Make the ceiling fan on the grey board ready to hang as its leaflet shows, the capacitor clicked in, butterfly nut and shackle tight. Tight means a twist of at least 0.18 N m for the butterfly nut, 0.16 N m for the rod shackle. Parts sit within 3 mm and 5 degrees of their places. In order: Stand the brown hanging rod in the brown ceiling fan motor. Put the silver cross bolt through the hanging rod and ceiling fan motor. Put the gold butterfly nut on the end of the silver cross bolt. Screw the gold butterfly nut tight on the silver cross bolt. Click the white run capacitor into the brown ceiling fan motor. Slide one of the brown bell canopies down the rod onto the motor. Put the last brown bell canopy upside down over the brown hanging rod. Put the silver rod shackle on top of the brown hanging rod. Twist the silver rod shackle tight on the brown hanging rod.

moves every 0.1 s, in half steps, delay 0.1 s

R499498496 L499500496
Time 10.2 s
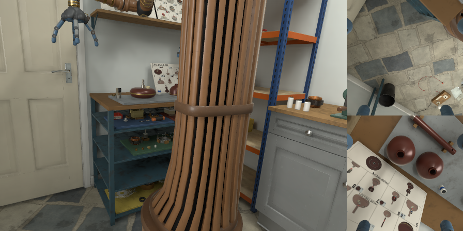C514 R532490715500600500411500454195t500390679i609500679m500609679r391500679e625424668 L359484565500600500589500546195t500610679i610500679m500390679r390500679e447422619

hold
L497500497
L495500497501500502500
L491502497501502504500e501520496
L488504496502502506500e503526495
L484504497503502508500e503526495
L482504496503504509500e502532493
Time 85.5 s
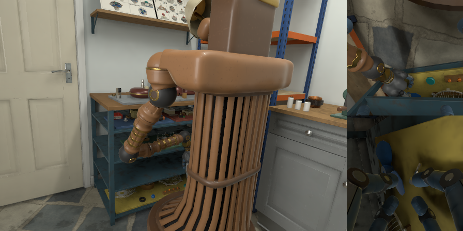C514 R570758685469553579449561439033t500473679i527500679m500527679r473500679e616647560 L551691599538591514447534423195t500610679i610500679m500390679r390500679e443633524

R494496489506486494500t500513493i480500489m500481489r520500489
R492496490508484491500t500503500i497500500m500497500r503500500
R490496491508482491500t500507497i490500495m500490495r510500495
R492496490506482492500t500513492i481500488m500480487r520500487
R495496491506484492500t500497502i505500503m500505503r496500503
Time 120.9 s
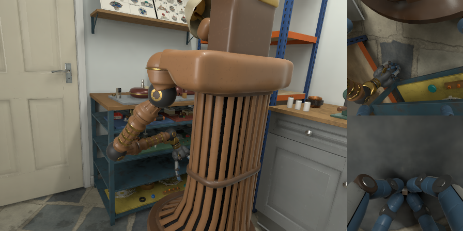C514 R609782658500600499469501595013t500484678i516500678m500516678r484500678e587649578 L535686592549587501438536430195t500610679i610500679m500390679r390500679e428627517

R500498494500498500500t500501499
R498498488500496500500m500499499
R497500484500492500500
R496500482500490500500t500501500i499500499
R495500479502490499500
R494500477502490499500
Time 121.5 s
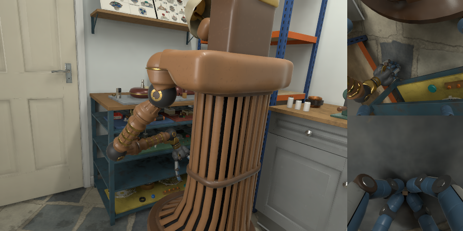C514 R609782655500600499464501593012t500484677i516500678m500516677r484500678e587650574 L535686592549587501438536430195t500610679i610500679m500390679r390500679e428627517

R494500475500490500500r502500499
R494498475499490503500
R493498473501490502500
R493498473500490500500
R501498502500500500500
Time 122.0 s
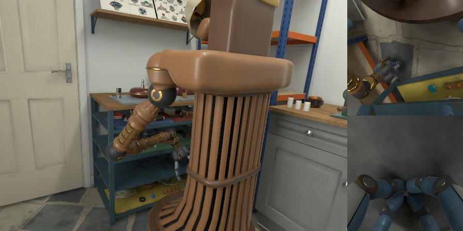C514 R607782648500600500456500590011t500485678i516500677m501517677r484500678e587651566 L535686592549587501438536430195t500610679i610500679m500390679r390500679e428627517

hold
hold
hold
hold
hold
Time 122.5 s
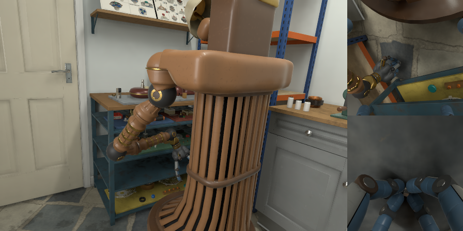C514 R607782648500600500456500590011t500485677i516500677m501517677r485499677e587651566 L535686592549587501438536430195t500610679i610500679m500390679r390500679e428627517

R498498494500498500500
R496498489500496500500
R497498484500494500500
R496498482500492500500
R495500479500492500500
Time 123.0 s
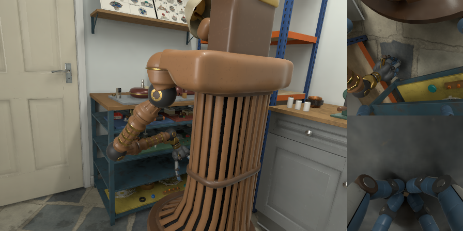C514 R607782646500600500453500588011t500485677i515500677m501517677r484499677e587651564 L535686592549587501438536430195t500610679i610500679m500390679r390500679e428627517

R495500479500490500500
R494498481502490499500
R495500479500490500500
R495500479500490500500
R492500477500492500500
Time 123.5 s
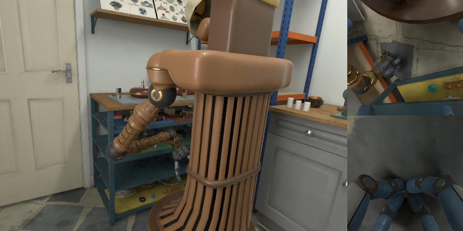C514 R605782641501600500445500584012t500485677i515500677m501517678r484499678e588652558 L535686592549587501438536430195t500610679i610500679m500390679r390500679e428627517

R492502477500492500500
R494502483500492500500
R496502487
R496502489499498503500m499497499
Rr502500499
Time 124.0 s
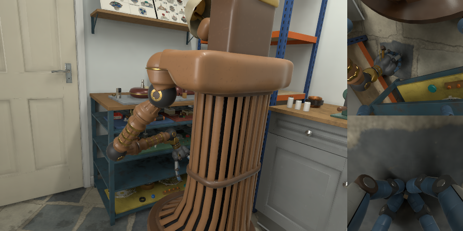C514 R604782636501600500440500580013t500485677i515500677m501518678r483500678e588652552 L535686592549587501438536430195t500610679i610500679m500390679r390500679e428627517

hold
R501502496500500500500
hold
R499502498
hold
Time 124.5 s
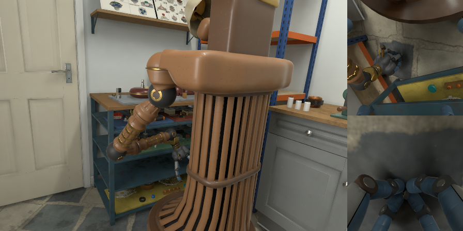C514 R604782636500600500439500579013t500485677i515500677m501518678r483500678e588652552 L535686592549587501438536430195t500610679i610500679m500390679r390500679e428627517

hold
R500502500
hold
R500502500
R500500500
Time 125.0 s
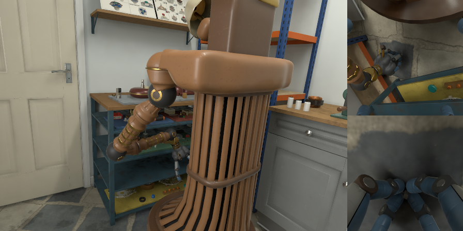C514 R604782636500600500439500579012t500485677i515500677m501517678r483499677e588652552 L535686592549587501438536430195t500610679i610500679m500390679r390500679e428627517

R501500502
hold
hold
R502500499
Rt500497500i502500500m498500499r499501500
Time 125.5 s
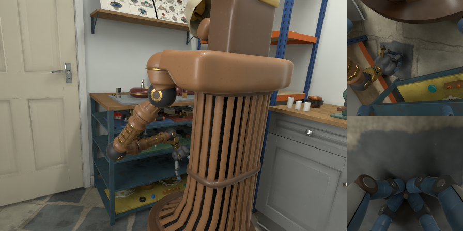C514 R604782636500600500439500579012t500485677i515500677m502517678r484499677e588652552 L535686592549587501438536430195t500610679i610500679m500390679r390500679e428627517

Rt500491501i508500501m498507500r493501501
Rt500487501i513500502m498511501r488501501
Rt500489501i512500502m499511501r488501501
Rr491501501
Rr496500501
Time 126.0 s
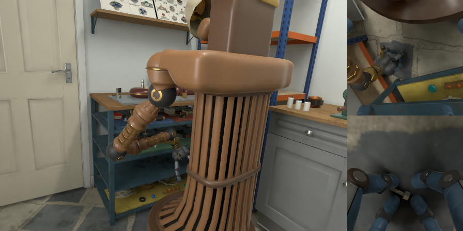C514 R604782636500600500439500579036t500472679i527500679m500528679r473500678e588652552 L535686592549587501438536430195t500610679i610500679m500390679r390500679e428627517

Rt500499500
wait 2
R500492500
R500486500
R502484499
R503484501
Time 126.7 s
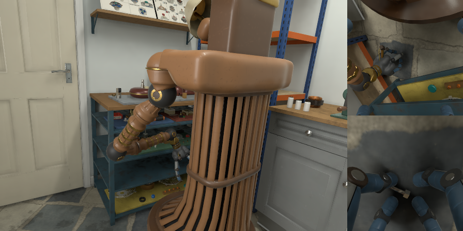C514 R604781636500600500439500579039t500470679i529500679m500530679r470500679e588652552 L535686592549587501438536430195t500610679i610500679m500390679r390500679e428627517

R503482501
R501482497
R500478494
R497470492
R497468491
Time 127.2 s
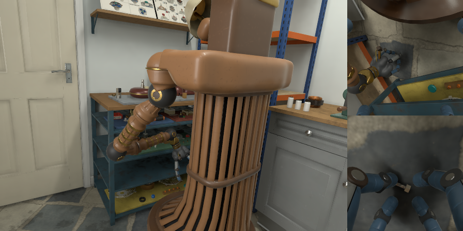C514 R604776635500600500439500579039t500470679i529500679m500530679r470500679e589652548 L535686592549587501438536430195t500610679i610500679m500390679r390500679e428627517

R499472490
R498482494
hold
hold
hold
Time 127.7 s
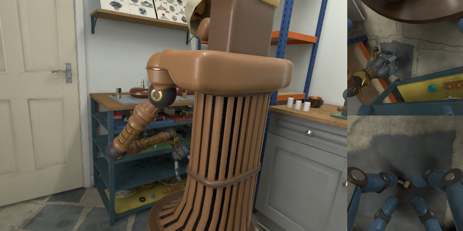C514 R604770634500600500439500579039t500470679i529500679m500530679r470500679e589651543 L535686592549587501438536430195t500610679i610500679m500390679r390500679e428627517

Rt500499500i501500500m500501500r499500500
Rt500488504i517500505m500512504r483500505
Rt500463508i556500507m500537507r443500507
Rt500442505i583500497m500562504r418500497
Rt500439497i594500475m500566496r407500475
Rt500458493m500546493
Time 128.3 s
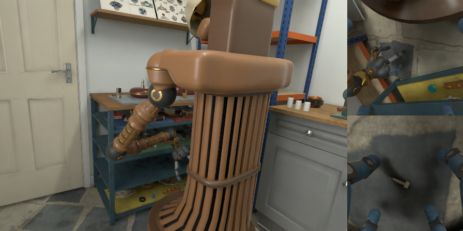C514 R604770634500600500439500579133t500423686i595500685m500576686r405500684e589651543 L535686592549587501438536430195t500610679i610500679m500390679r390500679e428627517

Rt500476494
Rt500489497i513500490m500508497r487500490
Ri506500495r493500495
Rt500499499
Rt500508500m500498500
